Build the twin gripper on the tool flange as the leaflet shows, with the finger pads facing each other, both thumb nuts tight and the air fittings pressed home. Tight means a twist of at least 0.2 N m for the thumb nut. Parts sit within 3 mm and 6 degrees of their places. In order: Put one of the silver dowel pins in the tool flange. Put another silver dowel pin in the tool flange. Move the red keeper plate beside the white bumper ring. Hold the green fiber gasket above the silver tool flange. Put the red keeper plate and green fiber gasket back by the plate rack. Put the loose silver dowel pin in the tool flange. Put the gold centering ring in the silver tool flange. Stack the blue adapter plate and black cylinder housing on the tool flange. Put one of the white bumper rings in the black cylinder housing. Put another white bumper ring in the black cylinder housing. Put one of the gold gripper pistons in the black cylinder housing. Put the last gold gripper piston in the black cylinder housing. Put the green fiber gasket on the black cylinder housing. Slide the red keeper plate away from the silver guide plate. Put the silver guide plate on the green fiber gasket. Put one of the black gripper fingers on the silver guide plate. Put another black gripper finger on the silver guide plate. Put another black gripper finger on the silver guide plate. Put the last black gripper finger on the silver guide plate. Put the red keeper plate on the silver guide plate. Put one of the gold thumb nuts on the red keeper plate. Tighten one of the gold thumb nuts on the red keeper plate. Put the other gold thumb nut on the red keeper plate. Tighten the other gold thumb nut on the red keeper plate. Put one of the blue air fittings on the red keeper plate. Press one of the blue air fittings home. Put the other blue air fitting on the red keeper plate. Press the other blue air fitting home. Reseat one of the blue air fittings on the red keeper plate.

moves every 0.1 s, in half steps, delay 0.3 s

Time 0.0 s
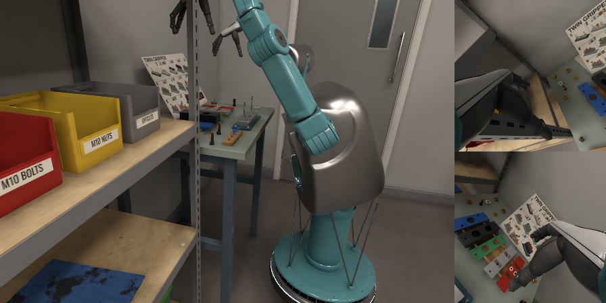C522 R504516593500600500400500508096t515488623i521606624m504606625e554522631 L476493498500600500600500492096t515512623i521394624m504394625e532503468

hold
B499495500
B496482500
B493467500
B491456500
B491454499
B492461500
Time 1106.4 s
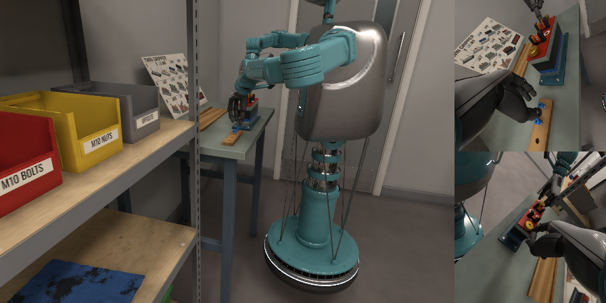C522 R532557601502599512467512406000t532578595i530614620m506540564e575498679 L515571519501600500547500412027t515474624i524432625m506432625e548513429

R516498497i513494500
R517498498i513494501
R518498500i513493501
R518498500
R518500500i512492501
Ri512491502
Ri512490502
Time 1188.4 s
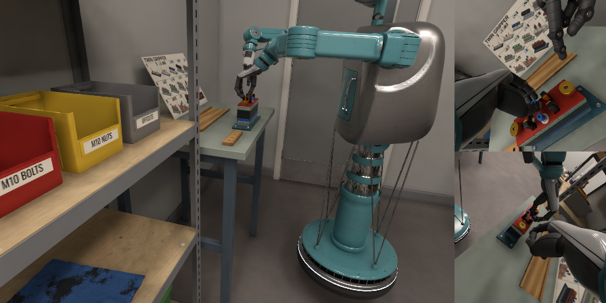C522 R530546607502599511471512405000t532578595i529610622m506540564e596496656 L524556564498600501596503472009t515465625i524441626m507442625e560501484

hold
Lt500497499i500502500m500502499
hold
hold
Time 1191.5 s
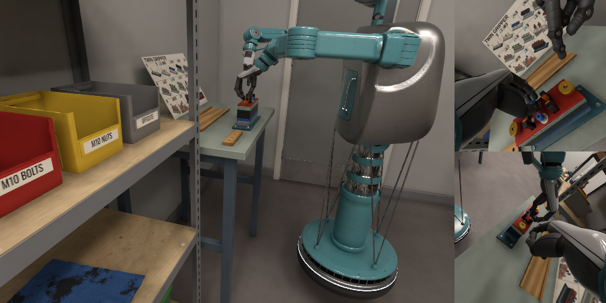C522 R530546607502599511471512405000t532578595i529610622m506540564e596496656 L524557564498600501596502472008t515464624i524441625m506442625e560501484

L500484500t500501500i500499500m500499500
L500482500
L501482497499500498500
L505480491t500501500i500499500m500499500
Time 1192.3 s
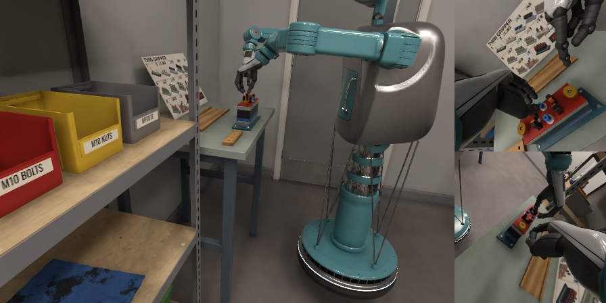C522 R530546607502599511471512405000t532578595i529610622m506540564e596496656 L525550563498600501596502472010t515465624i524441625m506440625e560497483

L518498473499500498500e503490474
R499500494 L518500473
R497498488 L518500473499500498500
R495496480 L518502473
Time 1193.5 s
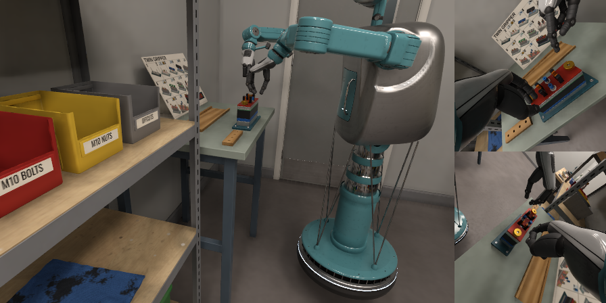C522 R528545597503599511471512405000t532578595i529610622m506540564e591496651 L536548547501600500596499472012t515467624i524440625m506440625e562496466

R496498473
R498498472
R496502473
R493502472
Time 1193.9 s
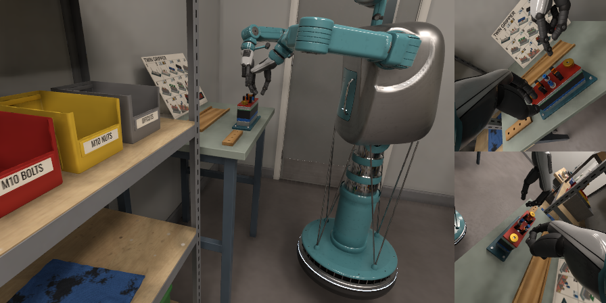C522 R527544592502599511471512405000t532578595i529610622m506540564e589494648 L537548546501600500596499472012t515467624i524440625m506440625e563495466

R496504473
R497506475
R498512477
R498518481
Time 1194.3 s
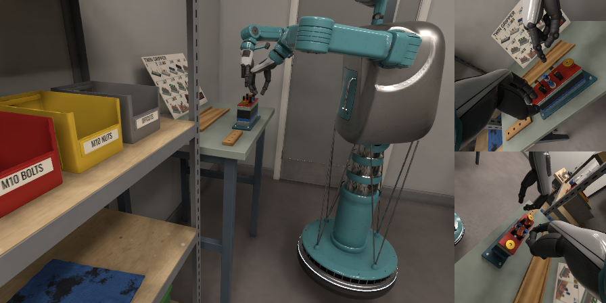C522 R526545586503599511471512405000t532578595i529610622m506540564e587494644 L537549546501600500596499472012t515467624i524440625m506440625e563495466

R498522486
R498518492
R498514496
R500508500
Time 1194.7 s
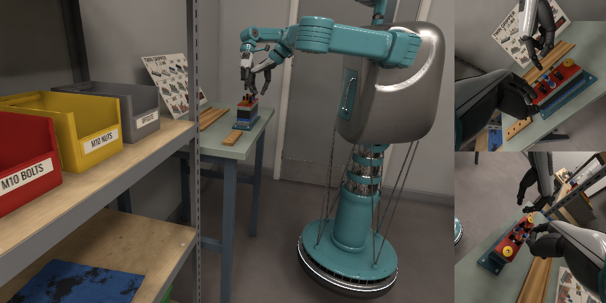C522 R525548581503599511471512405000t532578595i529610622m506540564e585496641 L537549546501600500596499472012t515467624i524440625m506440625e563495466

hold
hold
hold
R500502500
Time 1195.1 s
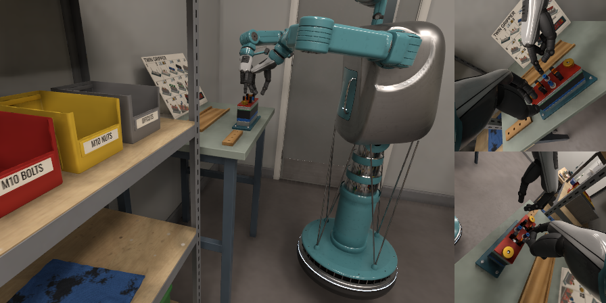C522 R525550580503599511471512405000t532578595i529610622m506540564e585497641 L537549546501600500596499472012t515467624i524440625m506440625e563495466

hold
R502504499
R502506499
R502508499
R499508498
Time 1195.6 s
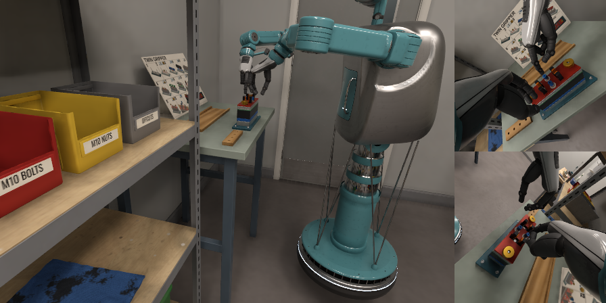C522 R525551580502599511471512405000t532578595i529610622m506540564e585497641 L537549546501600500596499472012t515467624i524440625m506440625e563495466

R499506498
R500506500
R501506502
R499506503
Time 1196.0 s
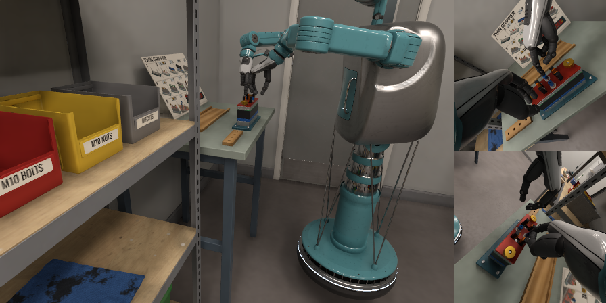C522 R525552580502599511471512405000t532578595i529610622m506540564e585498641 L537549546501600500596499472012t515467624i524440625m506440625e563495466

R499508503
R501508502
R502510504
R502514504
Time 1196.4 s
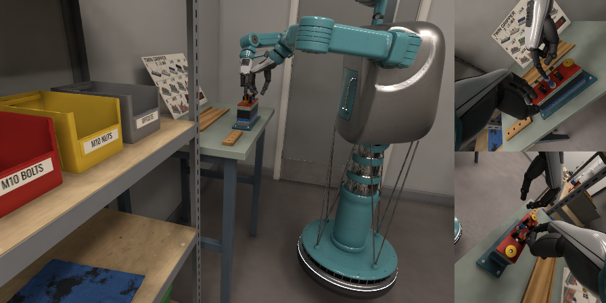C522 R525553580502599511471511405000t532578595i529610621m506540564e585499641 L537548546501600500596499472012t515467624i524440625m506440625e563495466

R502516504
R502516504i499498501
R501516502i499497501
R501516502e497494495
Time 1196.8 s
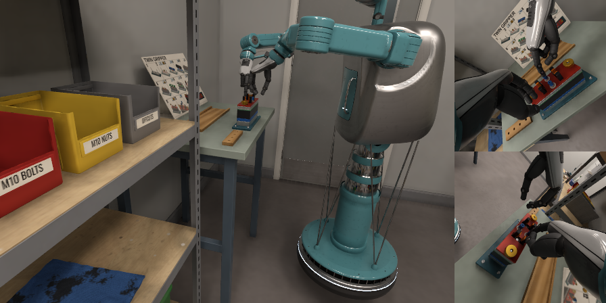C522 R525554581502600509471510405000t532578595i529611621m506540564e585499642 L537548546501600500596499472012t515467624i524440625m506440625e563495466

Ri499496501
hold
Ri499495502
hold
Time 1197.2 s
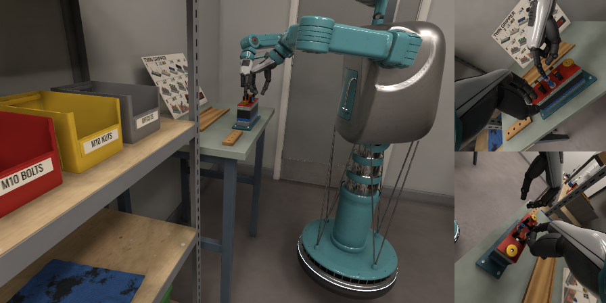C522 R525554581502600508471508405000t532578595i529612620m506540564e586499643 L537548546501600500596499472012t515467624i524440625m506440625e563495466

R500514504
R501514506i499495502
Ri499494502
hold
Ri499493503
Ri499492503
hold
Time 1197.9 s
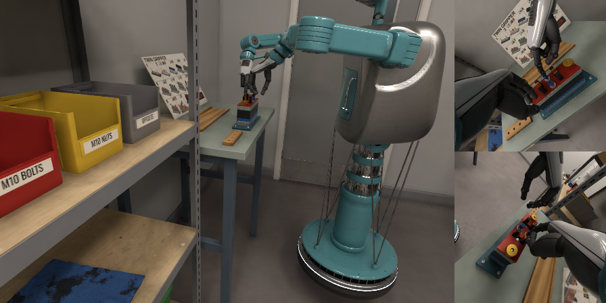C522 R525554581502600508471508405000t532578595i529612620m506540564e586499643 L537548546501600500596499472012t515467624i524440625m506440625e563495466

R502516504i499491503
R503518505
R503520507i499491503
R503522507i499490504
R503524507
R503526507i499488504
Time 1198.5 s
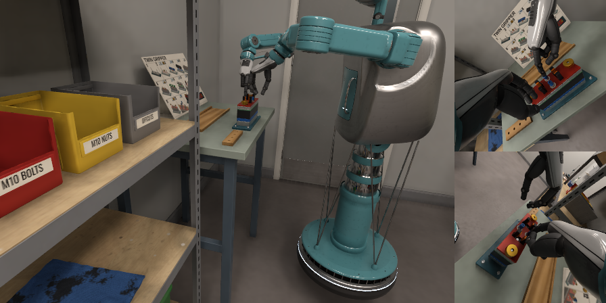C522 R525554581501600508471508405000t532578595i529612620m506540564e586499643 L537548546501600500596499472012t515467624i524440625m506440625e563495466

R503526507i499488504
R503528507
R504530509i498487505
Ri498486505
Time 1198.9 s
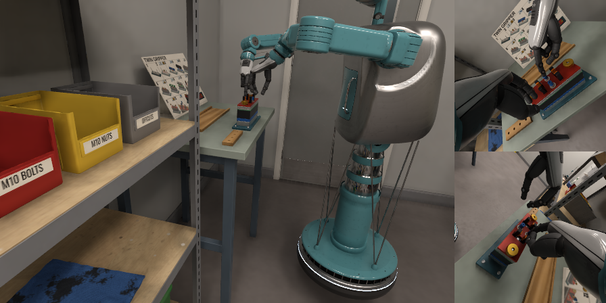C522 R526555581501600507471507405000t532578595i529613620m506540564e586500644 L537548546501600500596499472012t515467624i524440625m506440625e563495466

hold
Ri498482505
hold
Ri499481505
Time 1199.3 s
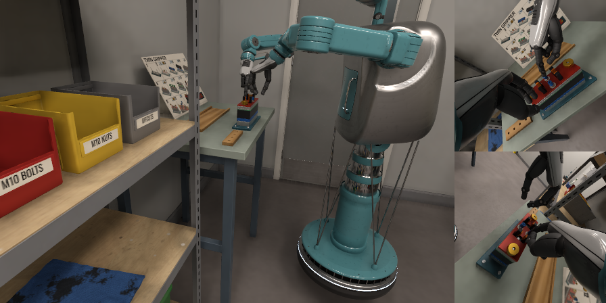C522 R526555582501600506471506405000t532578595i529615620m506540564e587500645 L537548546501600500596499472012t515467624i524440625m506440625e563495466

R503524505
R500518504
R500514504i499481505
R500510504
R501506502i498482505
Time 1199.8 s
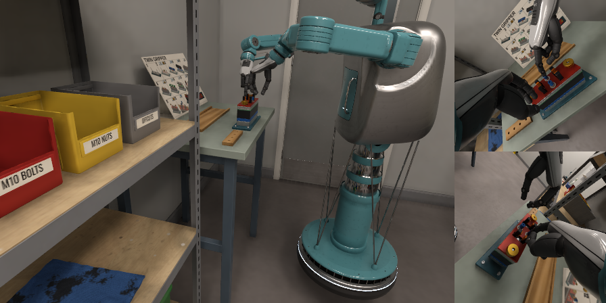C522 R526555581501600506471506405000t532578595i529612620m506540564e586500644 L537548546501600500596499472012t515467624i524440625m506440625e563495466

R500502500i498482505
R499500498i498484504
R497496499i499488503
R498488501i500497501
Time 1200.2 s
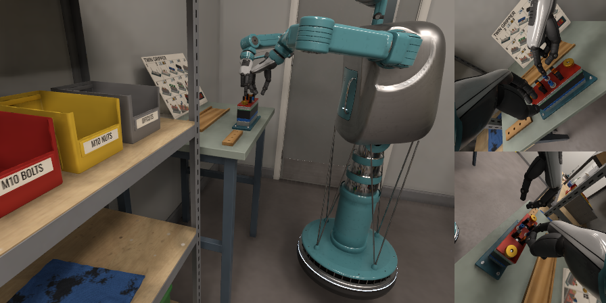C522 R525554580502600508471508405000t532578595i529607622m506540564e586499643 L537548546501600500596499472012t515467624i524440625m506440625e563495466

R499476498i501509498
R502478499i501512497
R502482504i501511497
R502480513i501509497
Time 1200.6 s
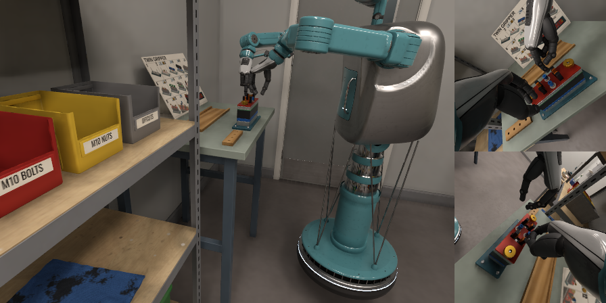C522 R525552580502599511471511405000t532578595i527593626m506540564e585498641 L537549546501600500596499472012t515467624i524440625m506440625e563495466

R502478519
R503482525
R504490531e511490519
R503494534 L495498504
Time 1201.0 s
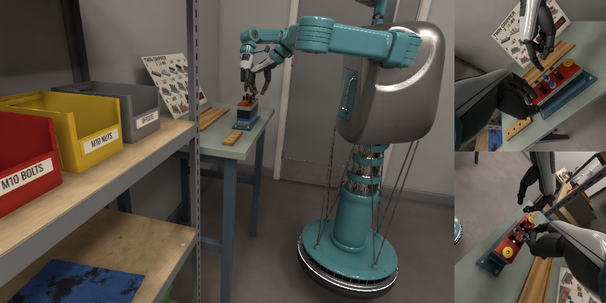C522 R525547582502599511471511405000t532578595i529608622m506540564e586495643 L537548546501600500596499472012t515467624i524440625m506440625e563495466

R503498534 L492496511
R505498533 L489494519
R508502534 L486496522501500502500
R508504534 L483496524
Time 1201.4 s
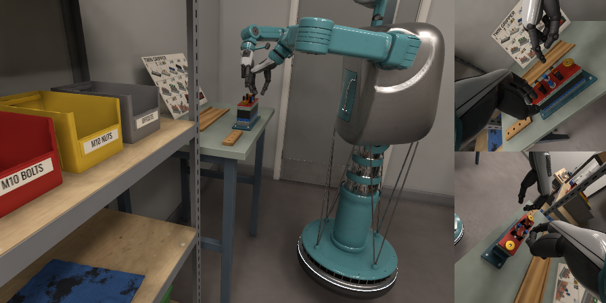C522 R526545588502599511471512405000t532578595i529610621m506540564e588494646 L536549546501600500596499472012t515467624i524440625m506440625e562496466

R507506532 L483496526e497492526
R505504533 L485496525
R507504532 L485496525501500502500
R508508534 L483500526
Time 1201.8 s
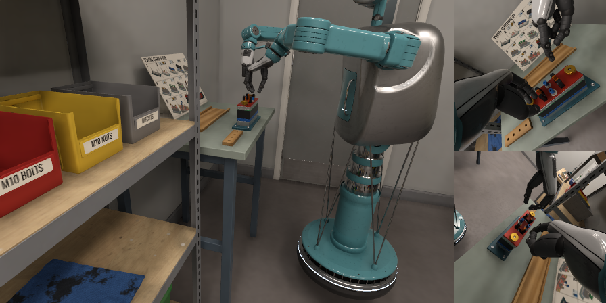C522 R527545595502599511471511405000t532578595i529610621m506540564e591495650 L533547551500600500596500472012t515467624i524440625m506440625e561496470

R505506533 L482500527501500502500
R504504527 L483502524
R504502518 L483506524501500502500
L484512521
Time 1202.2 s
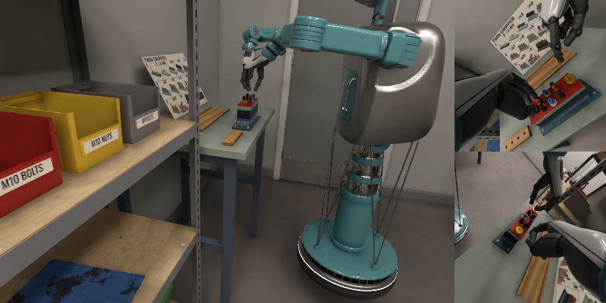C522 R529546602502599511471511405000t532578595i529610621m506540564e594496654 L530547556500600500596500472012t515467624i524440625m506440625e561495476

L485516519501500502500
R500500500 L490522516
L493524512
L496522506501500502500
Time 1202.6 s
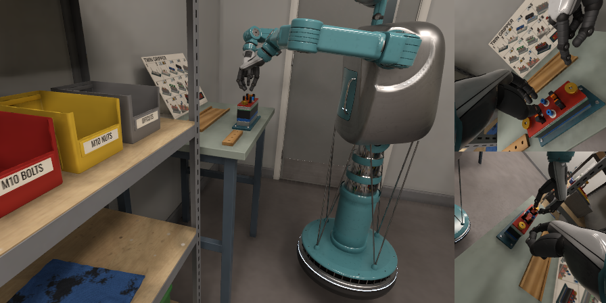C522 R529546607502599511471511405000t532578595i529610621m506540564e596497656 L526548562499600500596501472012t515467624i524440625m506440625e560496481

L498518501
L499514498
L500512500t501498500i500502500m500502500
L500512500t501497500i500501500m500501500
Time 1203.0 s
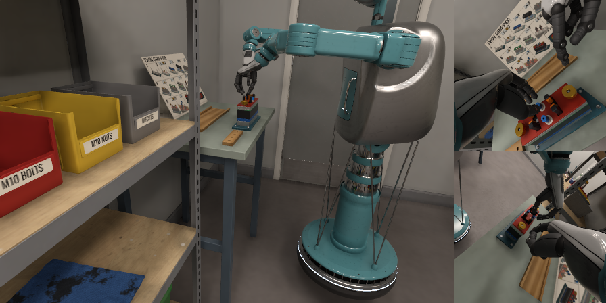C522 R529546607502599511471512405000t532578595i529610621m506540564e596497656 L524553564498600501596502472012t515467624i524440625m506440625e560499484

L500510500t500498500
L500508500t500498500m500501500
L500506500t501494498i499502499m500503499
L500504500t500499500i500501500m501500500
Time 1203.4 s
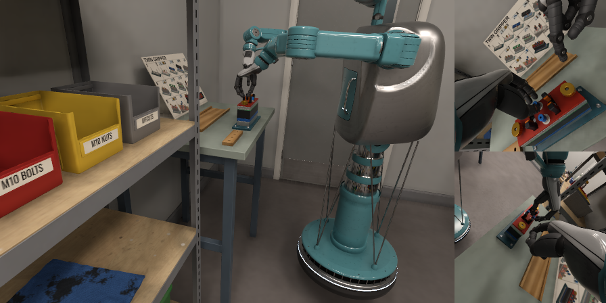C522 R529546607502599511471512405000t532578595i529610621m506540564e596497656 L524556564498600501596502472009t515465624i524441625m506441625e560501484

hold
Lt500501501
hold
Li500502500m500503500
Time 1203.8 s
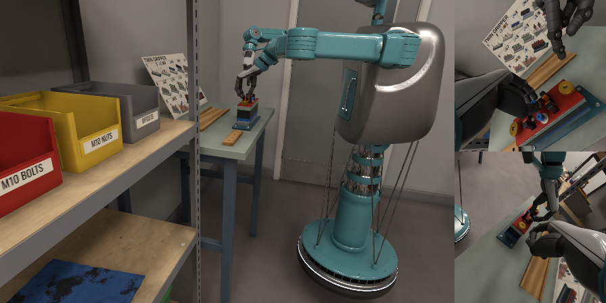C522 R530546607502599511471512405000t532578595i529610621m506540564e596497656 L524557564498600501596502472008t515464624i524442625m506442625e560501484

Li500504500m500505500
Lt500499499
Li500504500m499500500
Lt500497499i500502500m499501499
Lt500493498i499501499m499503498
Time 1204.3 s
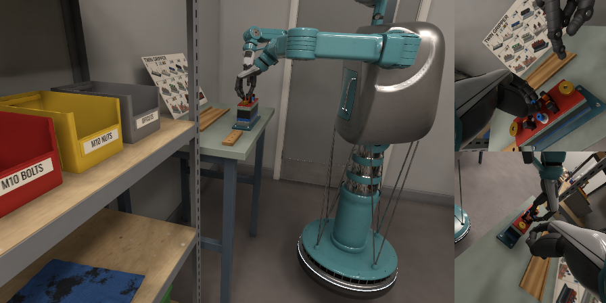C522 R529546607502599511471512405000t532578595i529610621m506540564e596497656 L524557564498600501596502472007t515466625i524444625m507443626e560502484

Lt500492498i499501499m500505498
hold
Li499502499m500504499
hold
Lt500494499
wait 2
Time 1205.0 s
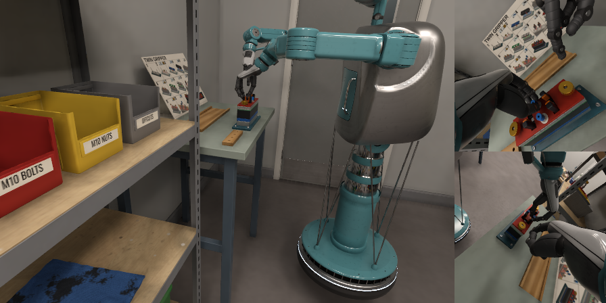C522 R529546607502599511471512405000t532578595i529610621m506540564e596497656 L524557564498600501596502472005t515464625i523445625m506444626e560502484

L499498498
hold
L500498500
L500496500
hold
L500496500
Lt500493498i500503499
Lt500492497m500505498
Li500504499
hold
L500498500
L500500500t499494498i499502499m499504498
Lt500498500i500501500m500501500
Lt500501500i500499500m500499500
Lt500501500i500498500m500498500
L500500500t500502500i500497500m500498500
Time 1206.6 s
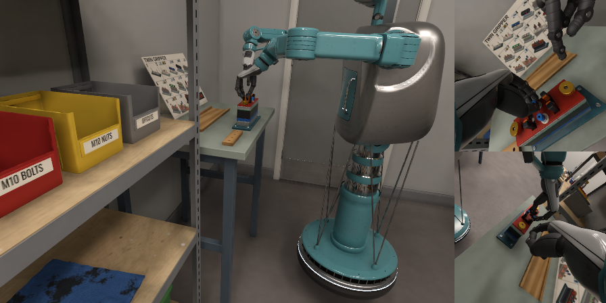C522 R529546607502599511471512405000t532578595i529610621m506540564e596497656 L524556564498600501596502472006t515465625i524445625m507444626e560501484

Lm500498500
hold
Lm500498500
Lt500499500i500499500
L500500500m500500499
hold
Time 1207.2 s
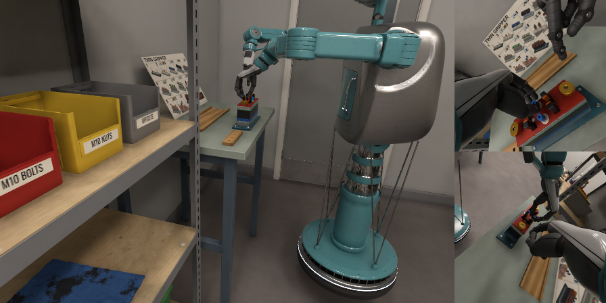C522 R529546607502599511471512405000t532578595i529610621m506540564e596497656 L524556564498600501596502472010t515467625i524442625m507441626e560501484

R500498500
R501492502 L500496500e501490502
R504484503 L500492500
R510474506 L500490500
R515468508 L500488500t500501499i500498500m500498500
R520468510 L498482501
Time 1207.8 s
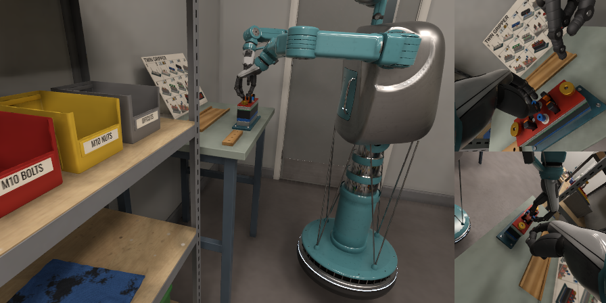C522 R530545607502599511471512405000t532578595i529610621m506540564e596496656 L524556564498600501596502472010t515466625i524441625m507441625e560501484

R523472511 L500478500t500501500
R528474511 L501476502
R532476511e525484519 L500472500
R532478511 L502470499
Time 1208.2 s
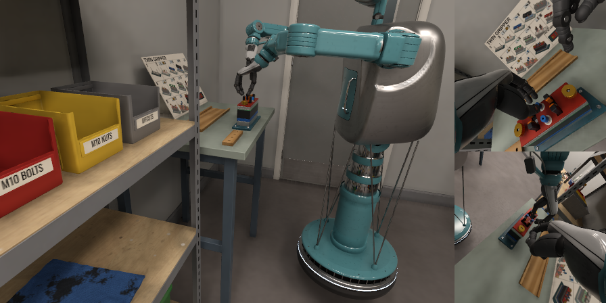C522 R534538609502599511471512405000t532578595i529610621m506540564e600493659 L524552564498600501596502472013t515467624i524440625m507439625e560498484

R532482511 L504470494t500502500i500497500m500498500
R534484510 L510464484t500508500i500492500m500492500
R536486511 L517458474499500498500t500513500i500487500m500487500
R536486511 L522460463t500517500i500483500m500483500
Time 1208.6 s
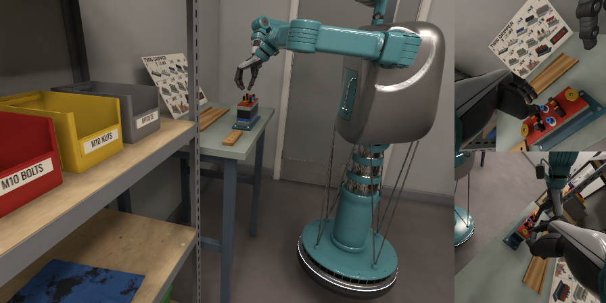C522 R540534611502599511471511405000t532578595i529610621m506540564e604491663 L524546564498600501596502472013t515467625i524439625m507439625e560496484

R536486510 L526466457t500519500i500482500m500482500e509474458
R536488510 L527472454499500498500t500519500i500482500m500482500
R536490510 L529474455t500519500i500482500m500482500
R536492511 L531478454t500517500i499482500m500482500
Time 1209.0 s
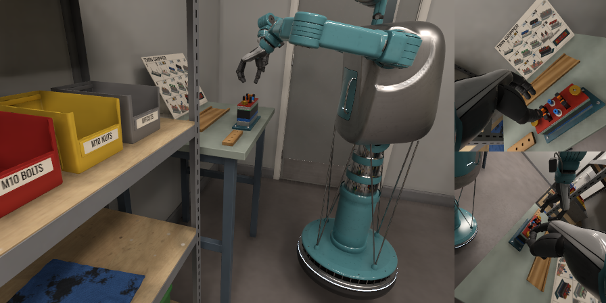C522 R548530614502599511471512405000t532578595i529610621m506540564e610491667 L528538558498600501596502472042t515481625i524424625m507424625e561492478

R536492511 L530480452499500498500t500517498i499484499m500483500
R536492511 L532484451
R536492510 L532486451
R530492508 L532486451498500496500
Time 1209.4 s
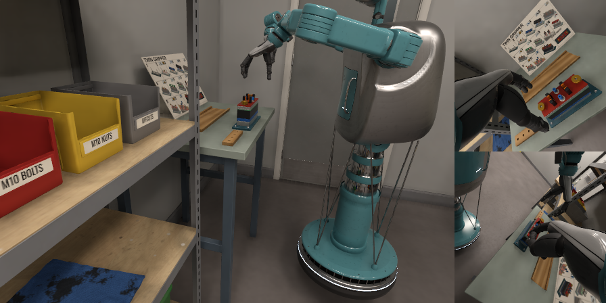C522 R556528616502599511471512405000t532578595i529610621m506540564e617491671 L535533548499600501596501472088t515504625i524400626m507402626e563488468

R522496505 L532488451
L533490453e523490456
R503500501 L534492455
L532494465
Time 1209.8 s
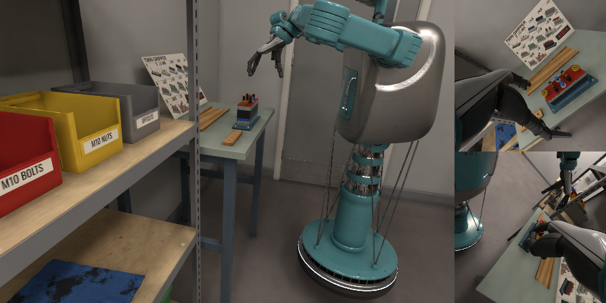C522 R563527618502599511471511405000t532578595i529610621m506540564e623492674 L542529537500600501596500472096t515512623i523396625m507394625e567487457

L525498477
L513500489499500498500
hold
hold
